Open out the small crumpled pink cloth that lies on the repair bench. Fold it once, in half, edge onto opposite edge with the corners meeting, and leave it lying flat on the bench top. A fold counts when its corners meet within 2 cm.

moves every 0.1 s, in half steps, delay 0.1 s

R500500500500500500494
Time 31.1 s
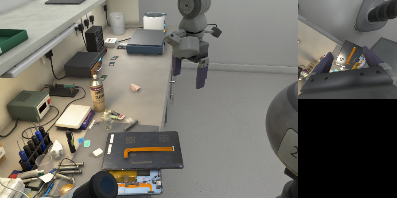C534 R528589413500600500560500420094e556453390

R492498512501508503500
R480498534502522507487
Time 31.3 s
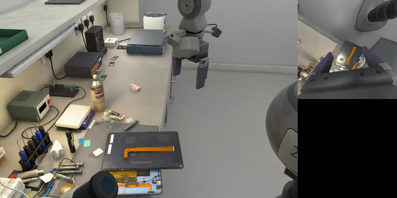C534 R528589413500600500559500419094e556453390

R469496555503534511500
R463496568504542514485
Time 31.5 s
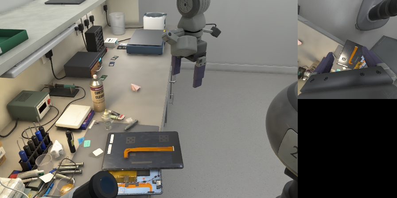C534 R526588417497600501552502415081e557454392

R459496573506546515500
R457496574506548515493
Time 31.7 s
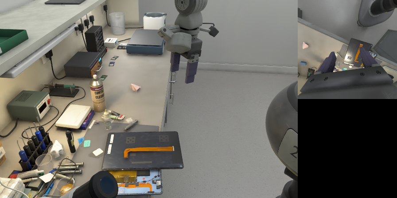C534 R523588423494600503541505409074e557456394

R456494576505548516500
R457494579505548516493
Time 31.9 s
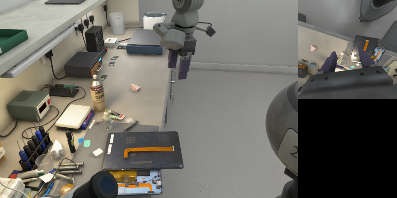C534 R519588429490599505528508404067e556457395

R459494579505548516500
R457494579505548516493
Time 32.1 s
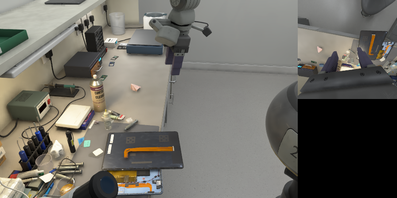C534 R516587435487599508514510401060e556459397

R458494577506548515500
R458494577508548515493
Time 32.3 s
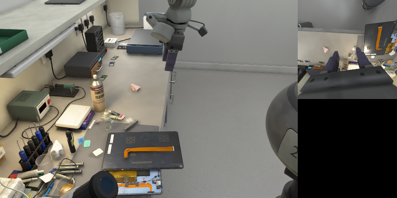C534 R512587442484598511500511401053e555461398

R458494577508548515500
R458494577507546517493
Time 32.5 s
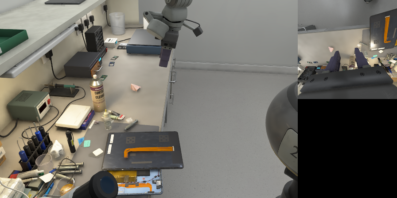C534 R509587448482597515486513402046e553463399

R457494579505546516500
R459494579505546516493
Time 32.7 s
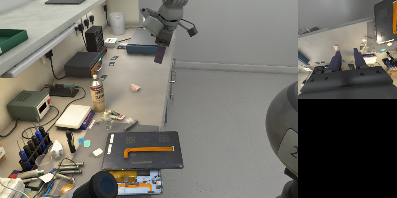C534 R505586454480596519473513405040e551466399

R460494577505548516500
R460494577508548515493
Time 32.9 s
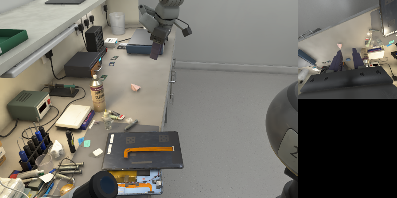C534 R502586461478595523460512409033e549469400

R460494575508548515500
R460494577506548515493
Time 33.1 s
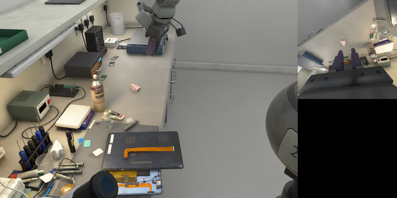C534 R499585467478594527447512416026e546472400

R460494577505548516500
R460494577505548516493
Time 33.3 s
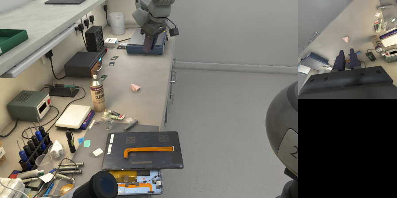C534 R496585473478592531436510424019e543477400

R460494577508548515500
R460494577508548515496
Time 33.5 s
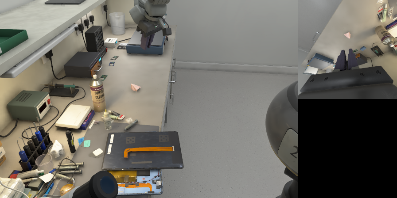C534 R492585480479591535425508434012e540482400

R462494578508548515500
R462494578506548515495
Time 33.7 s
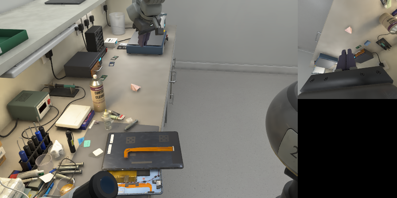C534 R489584486480590540417506445005e537488400

R464494570506544515500
R467496561506538513500
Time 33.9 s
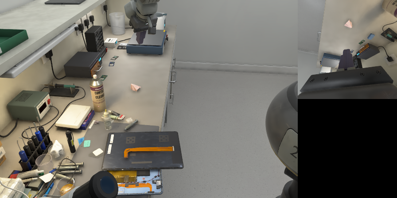C534 R486584492482588543410503456000e535495401

R477498545505528510500
hold
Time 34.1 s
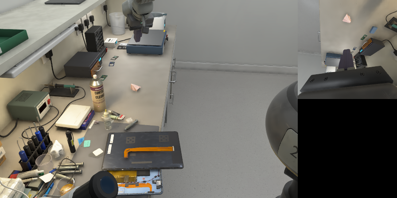C534 R484583497484587546406501465000e534501402

hold
R499498502
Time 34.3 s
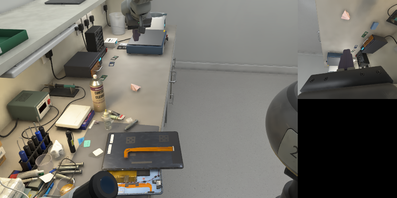C534 R483584498484587547405500468000e534503403

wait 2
R500500500
R500506500e497510497
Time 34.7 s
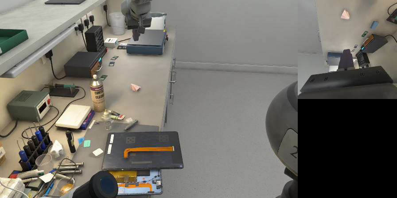C534 R483583498484587547405500468000e534503403

R500518500e497522497
R500534500e499536497
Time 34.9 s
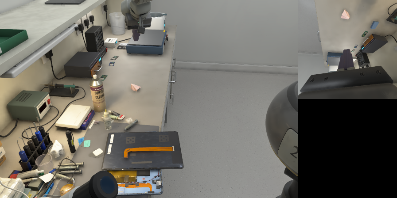C534 R483584498484587547405500468000e534505402

R501548498e498548499
R500560500e500558500
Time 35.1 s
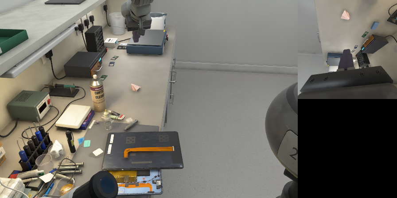C534 R483587498484587547405500468000e534508402

R500560500e500558500
R500556500e500556500
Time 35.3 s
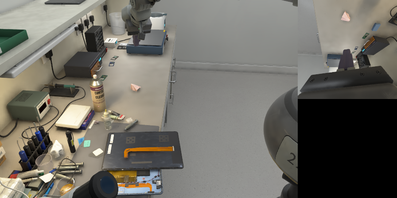C534 R483592498484587547405500468000e534513402

R500552500e500552500
R502546501e500548500
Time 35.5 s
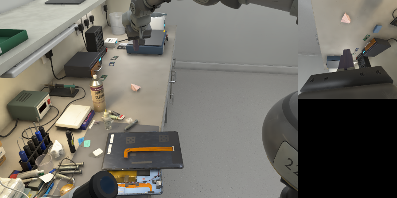C534 R483597498484587547405500468000e534518402

R500544500e500546500
R500544500e500546500
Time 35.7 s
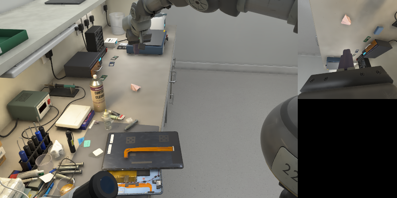C534 R483601498484587547405500468000e534521402

R501546498e500546500
R501550498e500550500
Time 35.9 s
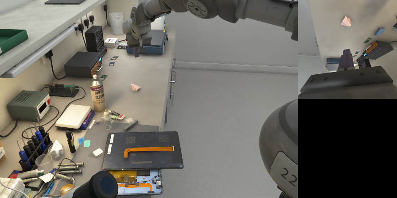C534 R483604498484587547405500468000e534525402

R502554501e500554500
R500550500e500550500
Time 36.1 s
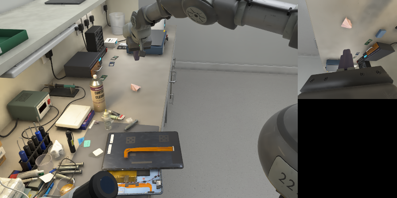C534 R483609498484587547405500468000e534529402

R500544500e500546500
R500546500e503546499
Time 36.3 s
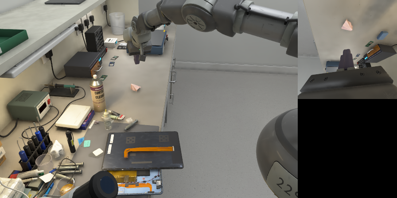C534 R483613498484587547405500468000e534533402

R500550500e500552500
R500548500e500548500
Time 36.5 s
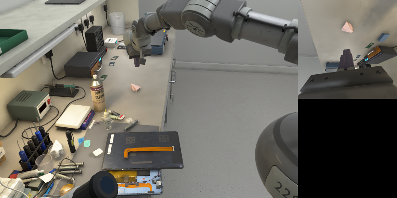C534 R483617498484587547405500468000e534537403

R500542500e500544500
R501538498e501540498
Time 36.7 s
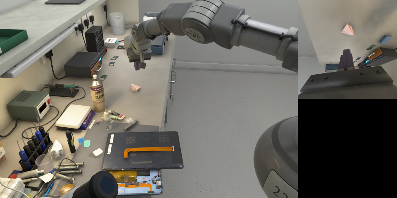C534 R483621498484587547405500468000e534541403

R503534499e501540498
R500524500
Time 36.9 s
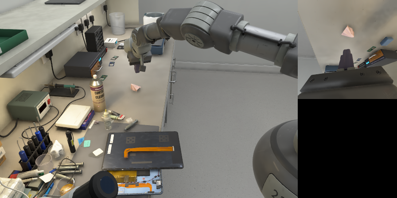C534 R483624498484587547405500468000e534544402

R500510500
hold
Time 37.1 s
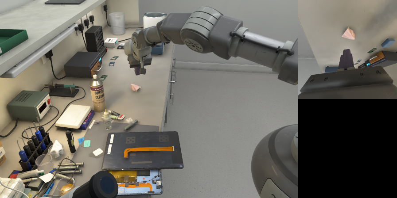C534 R483626498484587547405500468000e534546402

hold
hold
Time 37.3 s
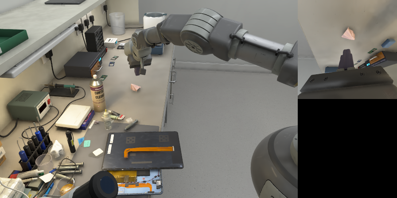C534 R483626498484587547405500468000e534546402

R492520510502508501500
R485540520504514501500
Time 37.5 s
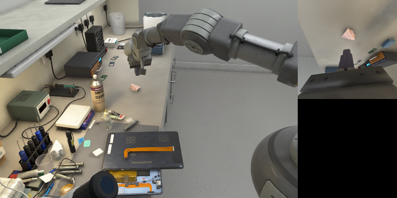C534 R483626498484587548405500468000e534547402

R479554527506518502500
R479558525506516502500
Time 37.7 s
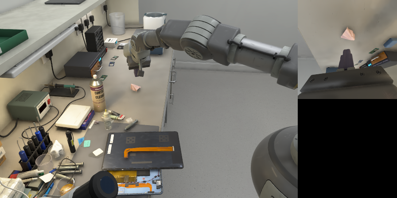C534 R481630501486586549404500473000e534555405

R485550512
R494542500504506501500
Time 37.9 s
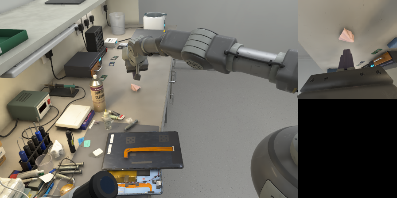C534 R480635502488585551403500477000e537564407

R497530489
R502524482
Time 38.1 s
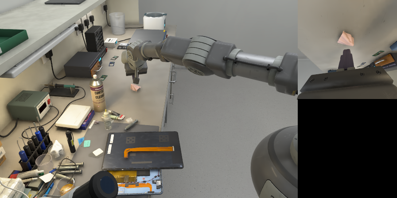C534 R480638502488585552402500478000e536565407

R505520478
R506516475
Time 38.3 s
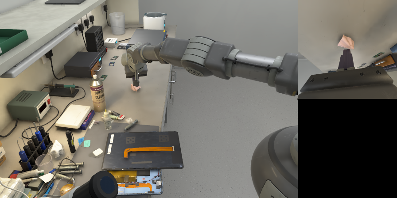C534 R480640500488585552402500478000e534564405

R506512475
R506512475
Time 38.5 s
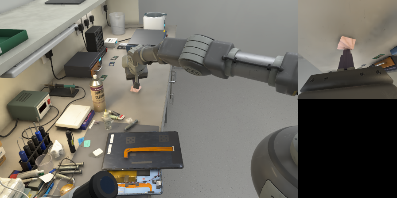C534 R480641498488585552402500478000e533562402

R506514477
R505512478
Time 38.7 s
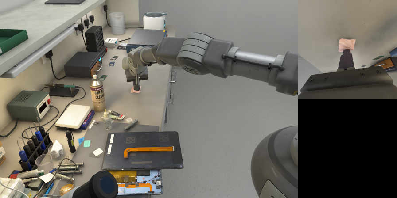C534 R481642496488585552402500478000e531560400

R504512480
R505510485
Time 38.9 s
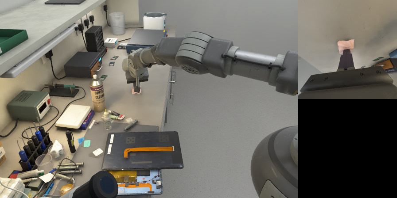C534 R481643495488585552402500478000e530559399

R504508489
R502504494
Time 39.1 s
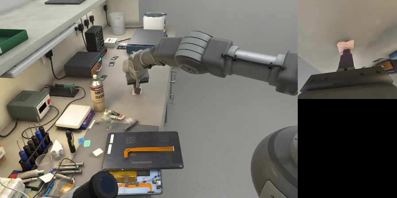C534 R481643494488584552402500478000e530559398

hold
hold
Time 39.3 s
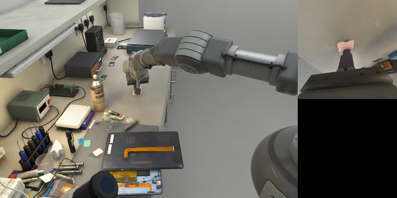C534 R481643493488584552402500478000e529558398

hold
R509504490494514500500
R518504478489528503500
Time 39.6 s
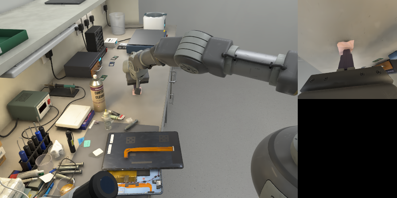C534 R482643493489585552402500479000e529558398

R525504470484540503500
R528506467484546503500
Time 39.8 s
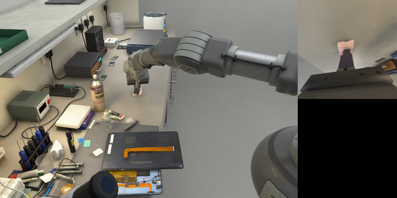C534 R483643491493587550401498489000e529558396

R528506465484548503500
R528506465484548503500
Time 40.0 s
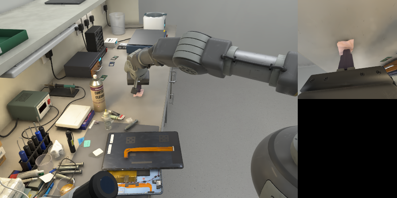C534 R485644488498588547400496503000e528558395

R526506465482546503500
R526506465482546504500
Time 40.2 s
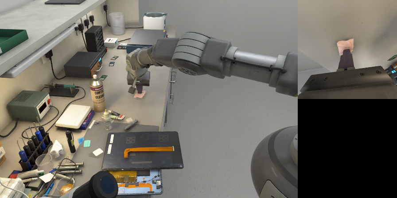C534 R488644486503590543401496516000e527558394

R526504465482546504500
R527504463482548504500
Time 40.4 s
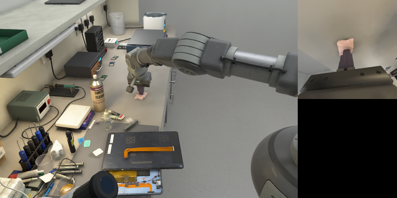C534 R490644483506592538404495528000e527558394

R527504463482548503500
R525504462482546503500
